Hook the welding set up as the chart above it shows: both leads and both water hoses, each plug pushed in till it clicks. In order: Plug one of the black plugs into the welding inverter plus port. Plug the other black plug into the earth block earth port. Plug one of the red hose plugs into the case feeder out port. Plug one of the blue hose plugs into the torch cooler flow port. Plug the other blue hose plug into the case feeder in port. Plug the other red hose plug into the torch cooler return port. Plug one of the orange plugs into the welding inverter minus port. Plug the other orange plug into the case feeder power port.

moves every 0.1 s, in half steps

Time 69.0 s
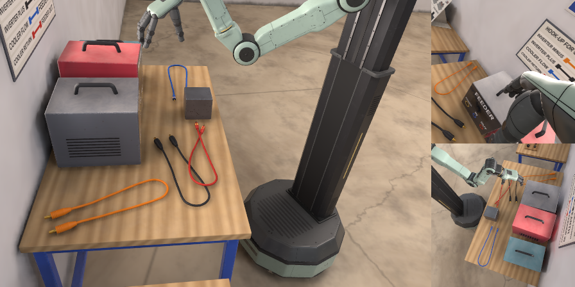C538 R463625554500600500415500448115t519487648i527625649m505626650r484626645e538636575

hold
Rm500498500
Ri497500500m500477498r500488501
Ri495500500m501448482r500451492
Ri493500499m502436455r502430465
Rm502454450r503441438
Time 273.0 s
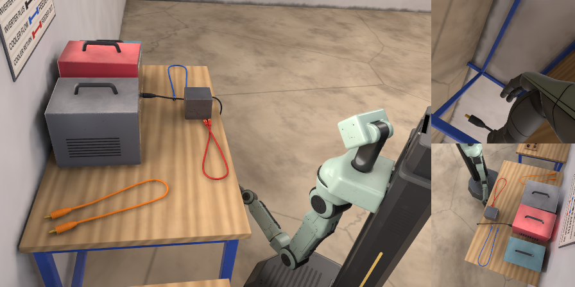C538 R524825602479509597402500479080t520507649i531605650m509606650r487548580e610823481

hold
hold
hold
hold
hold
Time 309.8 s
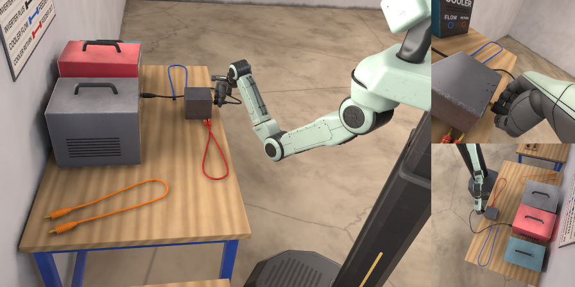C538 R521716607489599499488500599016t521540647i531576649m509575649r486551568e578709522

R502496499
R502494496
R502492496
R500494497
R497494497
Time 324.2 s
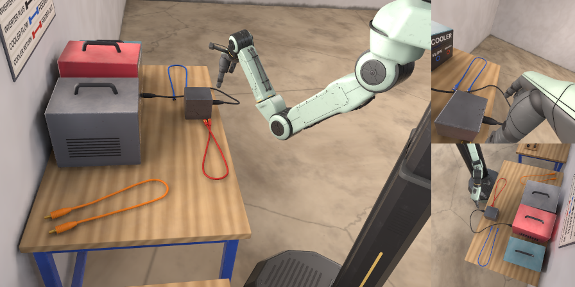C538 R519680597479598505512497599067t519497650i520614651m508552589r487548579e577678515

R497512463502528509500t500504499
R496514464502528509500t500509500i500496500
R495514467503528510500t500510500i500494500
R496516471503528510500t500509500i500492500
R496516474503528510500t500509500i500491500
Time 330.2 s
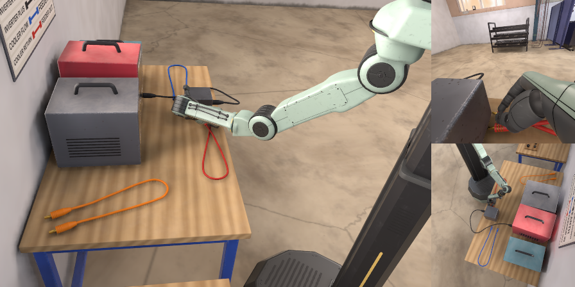C538 R511726585499577564600500503000t520546648i522566649m508553583r487549575e556670503

Rt500502500i500499500m500500499
R502502499t500501500m500500501r500500501
R500502497t500499500i500501500m500500502r500499502
R500504494m500500502
R499504493t500498500i500501500
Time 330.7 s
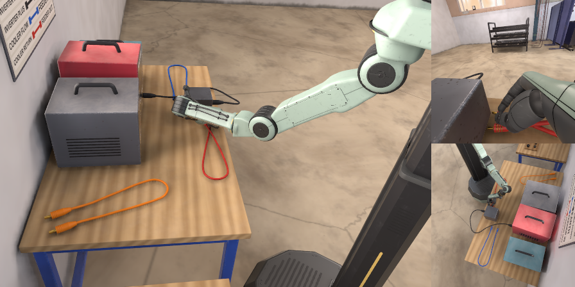C538 R511726584499577564600500502000t521546648i523566649m508553584r487548575e556670502

R499506493i500502500
R499508493t499496500i499504500
R500510494t499492500i499508500m500500502r500500502
R500500500t498491500i498510501m500500503r500500503
R500496500t498491500i498509501m500499504r500500504
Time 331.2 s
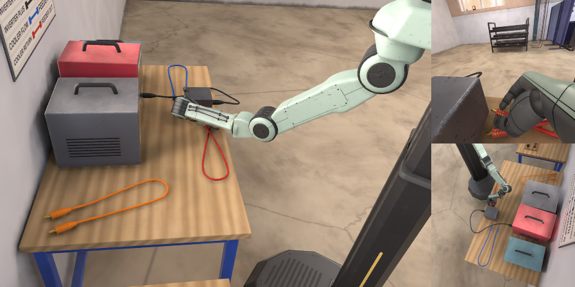C538 R511726583499577564600500503009t520536648i521576649m508553587r487548577e556671502

Rt499496501i499504501m500500502
Rt500500501i500500501m500500502
Ri500498500r500500501
Rt500502500
hold
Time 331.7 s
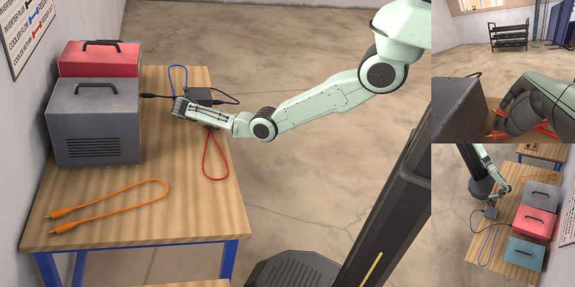C538 R511727583499577564600500503010t519535649i521577650m508552589r487548580e556671502

hold
R500500494500502500500
R501500492500506500500
R500500494500510500500
R500502494500510500500
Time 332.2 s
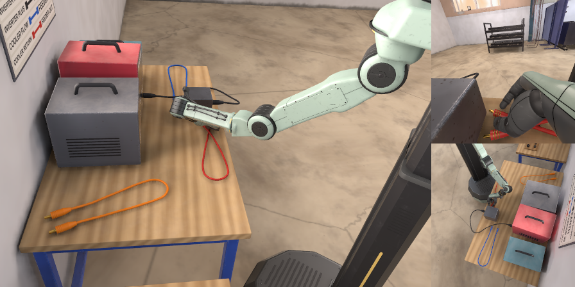C538 R512727581502576564600500497010t519536649i521577650m508552589r487548580e554669502

R499502496500508500500
R500504497500506500500
R500504497500504500500
R499504498
R500504500
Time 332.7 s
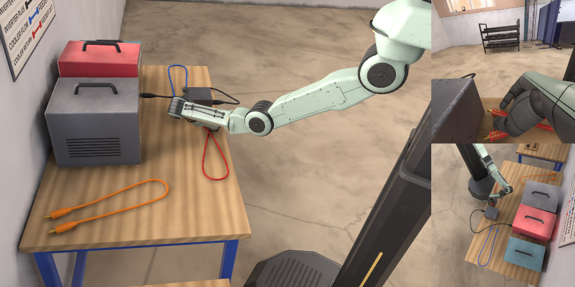C538 R512727581505576565600500493009t520536649i521577650m508552589r487548580e552666503

Rt499500500
hold
R501506502
Rt498500500
R500500500t498499500
R501500502t497499500
hold
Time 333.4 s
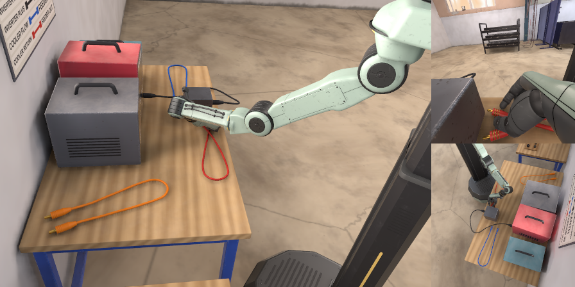C538 R512727581504576564600500493009t520536649i521577650m508552589r487548580e552666503

hold
Rt498499500
hold
R502502499498500501500
R503502500500500506500t498499500
R503504500501500507500
R501504502501500510500
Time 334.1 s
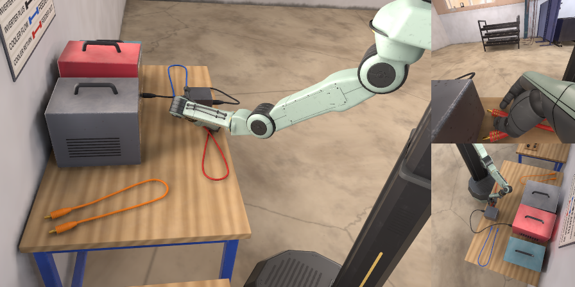C538 R512727581502576565600503493010t519536649i521577650m508552589r487548580e554669503

R501504502501500510500
Rt500500501
Rt501500500
Rt501501500
Rt501505500i500497501
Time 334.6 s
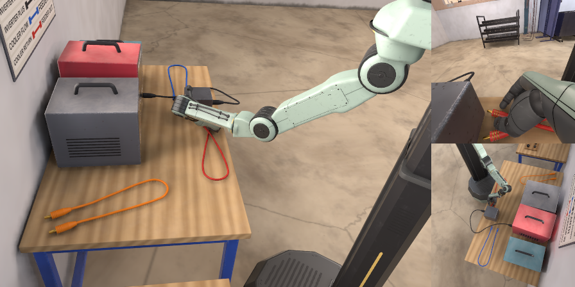C538 R512727581499576565599508493010t519536649i521577650m508553589r487548580e556671502

Rt501505500i500496500
Rt500505500i500495500
Rt500505500i500493500
Rt500505500
Rt500502499i500498499
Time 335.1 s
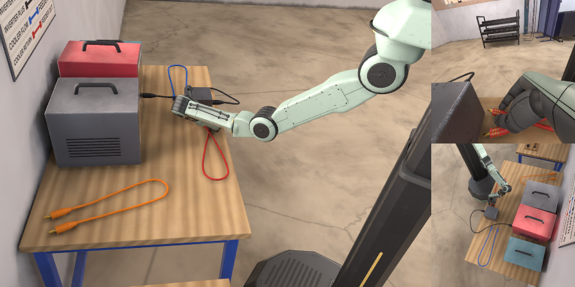C538 R512727581499576565599507493002t519541649i521572651m508553589r487548580e556671502

Rt501506497i501494497m500500498r500500498
Rt501510496i502490496m500500496r500500496
hold
Rm500500496r500500496
Rm500500496r500500497
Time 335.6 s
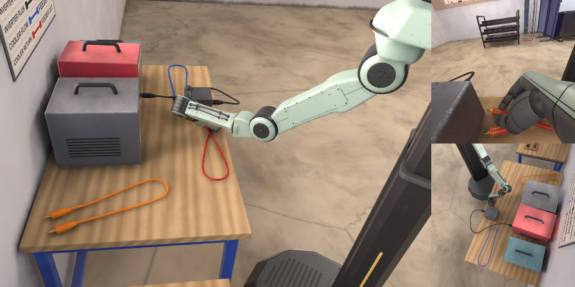C538 R512727581499576565599508493001t520542648i522571650m508553585r487548576e556671502

Rm500500496r500500497
Rm500500496r500501497
hold
Rm500500496r500501497
hold
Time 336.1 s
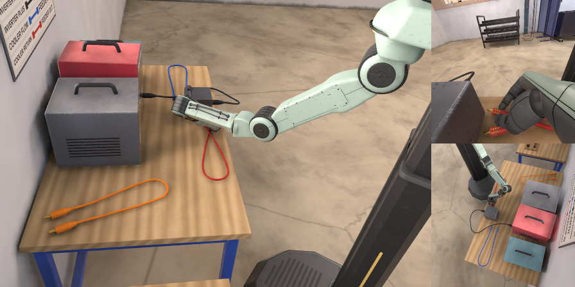C538 R512727581499576565599508493001t520542648i522571650m508553580r487549571e556671502

Rm500501497r500501497
hold
hold
R496500498499494498500r500501499
R492498494499486498500
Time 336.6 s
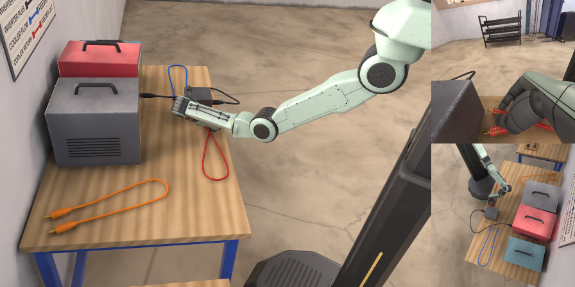C538 R511727580497577564600507496001t520542648i522571650m508554576r486551568e556671502

R488498489500478500500
R483496486500474500500t501508498i501492497m500500499
R480496486500472497500t501507499i501493498
R477500486502470499500t501504499i500496499m500500501r500500501
R474502485502470499500i500497499m500499503r500500502
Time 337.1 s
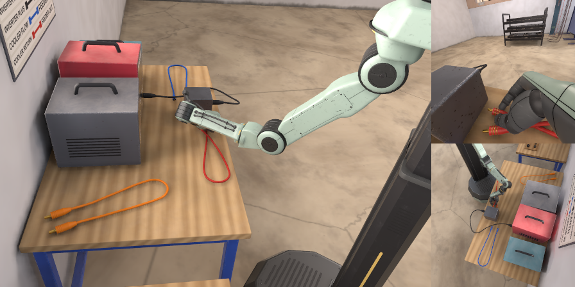C538 R505727576481577561597506522002t520542649i521572650m508554576r486551568e563679495

R473500487502470499500i500496499r500499503
R473500487502470499500t500504499m500500503
R474500485500472500500
R474498488500472500500
R475500490502470499500
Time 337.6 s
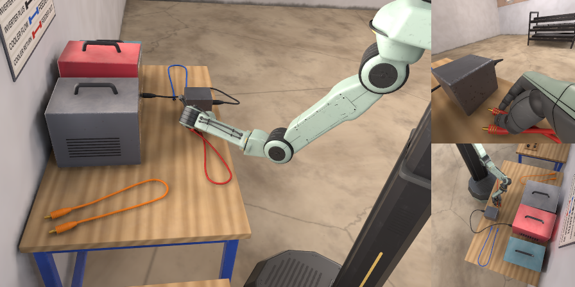C538 R497727573466577554587504548002t520542649i521572650m508553580r487550570e569684490

R475500490503470500500
R475500490503470500500
R472498492502470499500t500505498i501494498
R474498494502470499500t500504499i501496499r500500501
R474498494502472499500
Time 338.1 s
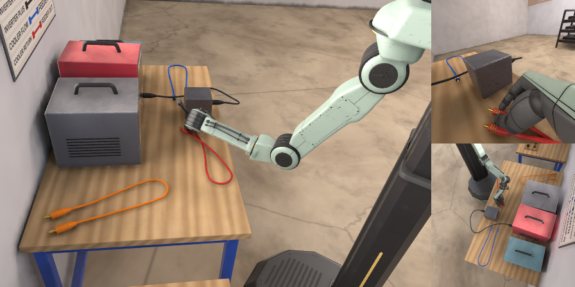C538 R489727570453577543570502571002t520541648i521572650m508554580r487550571e575687487

R472500492502472499500t500505499i501495499
R471498494501470502500
R471498494501470502500
R471500494500470500500t500506498r500500499
R471500494500470500500t500507498i501494498m500500499
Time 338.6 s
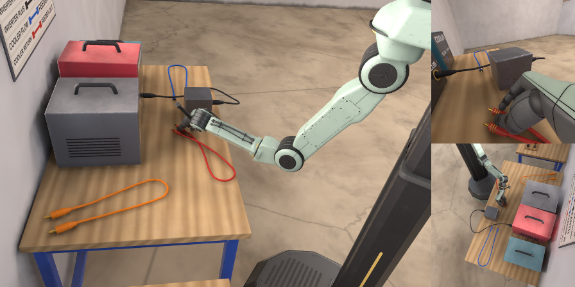C538 R480727567443577529547501588000t520543648i522571650m508554580r487550571e579689486

R471500494501470502500t500508498i501493498m500500498r500501498
R469500492501470502500t500506499m500500497r500501498
R469502495501472502500t499503499i500496499m500500499r500500499
R469502495500472500500t499503499m500500501r500499501
R471502494500472500500t499504499i500496499m500499503r500499502
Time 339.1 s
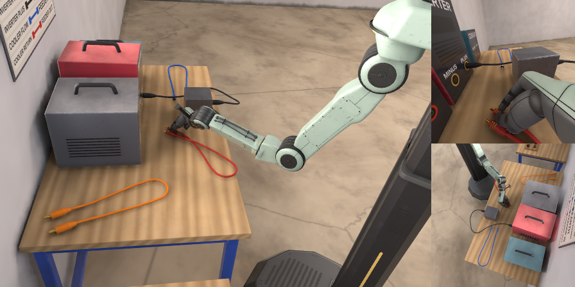C538 R471726565437577513521500598000t520544648i522569649m508553578r487550570e580690487

R472502495500476500500
R479502497500482500500
R485502497500486500500
hold
hold
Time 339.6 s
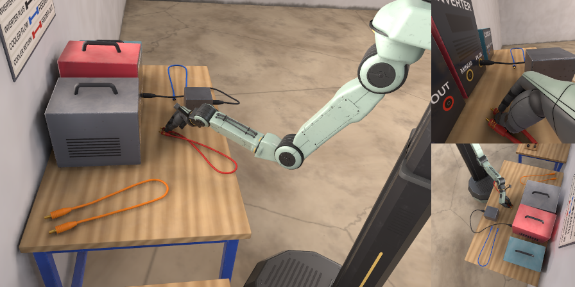C538 R467726564436577505508500600000t520545648i522568649m508553580r487550571e580689489

R500502500
hold
hold
hold
R500504500499506498500t499503499r500500501
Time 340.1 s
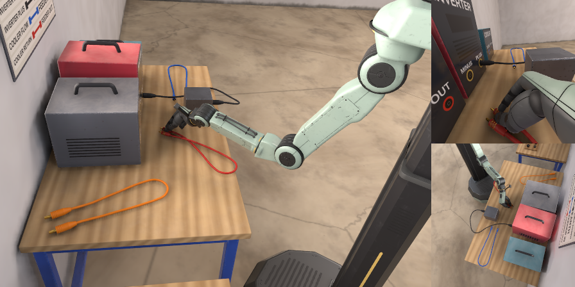C538 R467726564436577505509500600000t520545648i522568649m508553580r487550571e580689489

R500502497496512498500t500501500i500499500
R500502497493520498500t500499500i500501500r500500499
R499502496492526497500r500500499
R499500496490528495500t500499500i500501500
R499500496489528496500t500498500i500502500
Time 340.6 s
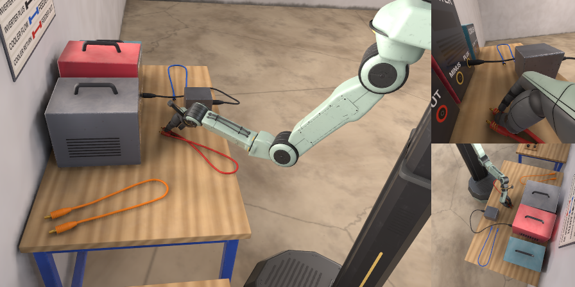C538 R467726563440579513530507595000t521544648i522569649m508553580r487550571e574687489

R499500496490526495500t499496500i499504500
R500500497492522497500t500494500i499507500m500500502r500499503
R499498498493518498500t499493500i498508500r500499506
R500498500495512497500t499496501i499504501m500500503r500499506
R498498501497506497500m500500503r500499505
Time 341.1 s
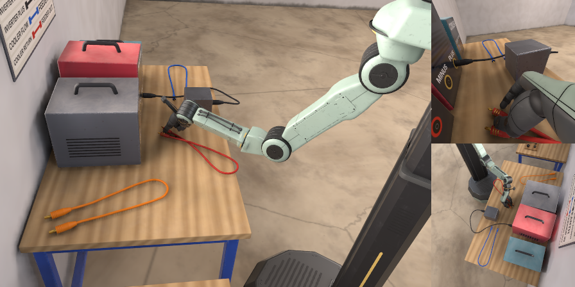C538 R467726563444581518545512588009t520537648i521577650m508553582r487549576e567683490

Rr500499503
Ri500499500m499500503r500500502
hold
Rm500500503r500500501
R500504500m500500503
R500506500
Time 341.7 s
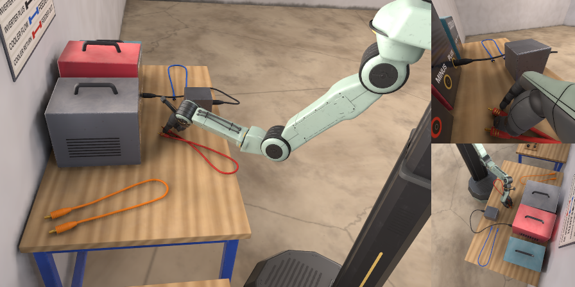C538 R467726563445582518546512588009t519537649i521577650m508552588r487548580e566682490

R500506500m500500502
R502506499
R500508497
R499510498
R500500500500500500500
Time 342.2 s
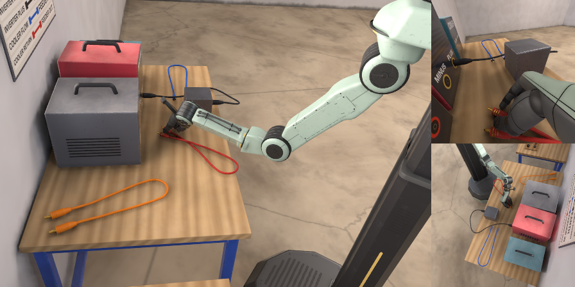C538 R467727563445581519546511588008t519537649i521576650m508552590r487548580e566682490

R499500498
hold
hold
hold
hold
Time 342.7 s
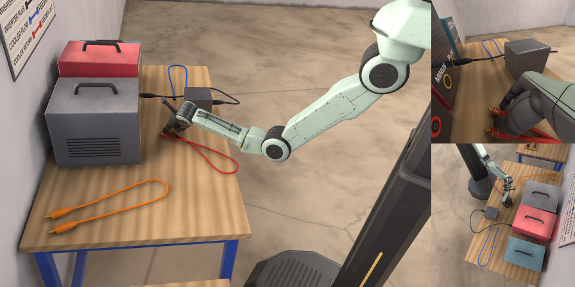C538 R467727563445581518546511588008t519537649i521576650m508552590r487548580e566682490

R499500498503506497500i500499500
R497500497506512495500
R496500495509514495500
R496502498510514494500
R499502498509512495500
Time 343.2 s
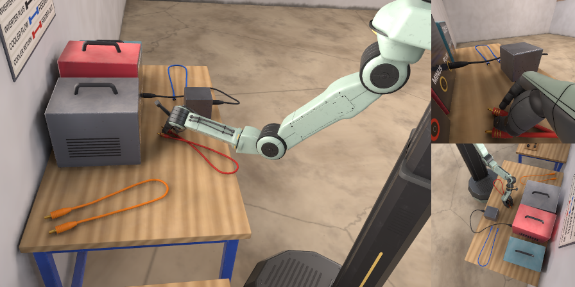C538 R467727563451582529555504583008t519537649i521575650m508552590r487548580e562679489

R499502498506508498500
R500502500
Rt500500499
hold
hold
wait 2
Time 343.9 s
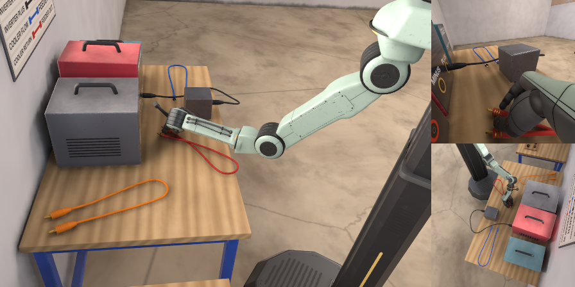C538 R467727563453582533558501581008t520537648i521575650m508552590r487548580e560678489

R498502501
Rt499501500i500501500
hold
hold
R500504500t499500501
R501506502
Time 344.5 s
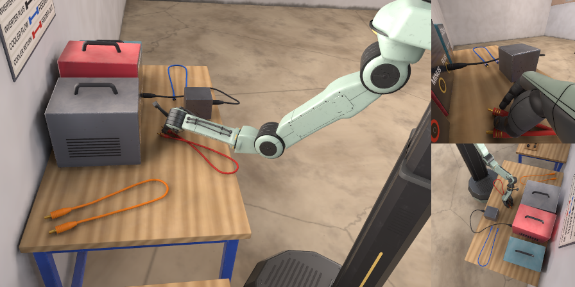C538 R466727563452582532558501581008t520537648i521576650m508552590r487548580e560678489

R501508502
R498510501
R498510501
hold
R498512501t498499500
hold
R500510500500500497500t497499500
hold
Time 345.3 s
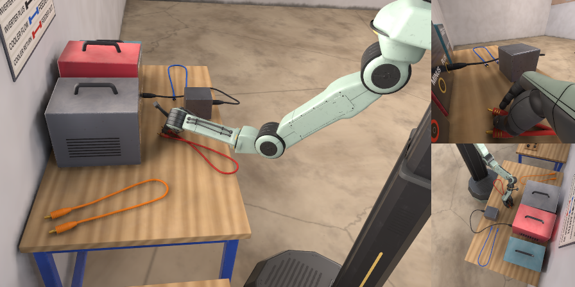C538 R466727563452582532558502581007t521538649i521576650m508552590r487548580e560678489

Rt496498499i499500500
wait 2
R500510500t496499500
Rt498499500i500499500
Rt499505499i501494498m500500498r500500498
R500512500t500511497i502488496m500499496r500500496
Rt500514497i502486496
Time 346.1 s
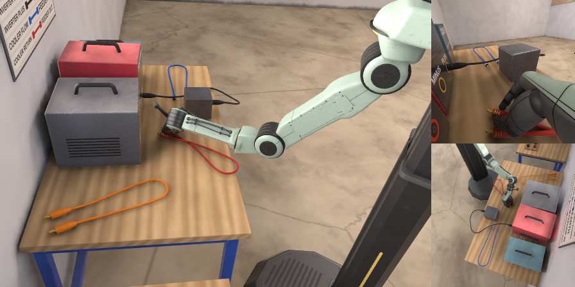C538 R466728562453582532558501582003t521538648i522570648m508552588r487548578e559678489

Rt500512497m500500496r500500496
Ri501492498m500500496r500500497
Rt499513496i501491497m500500496r500500497
Ri502490497m500500496r500501497
Rm500500496r500501497
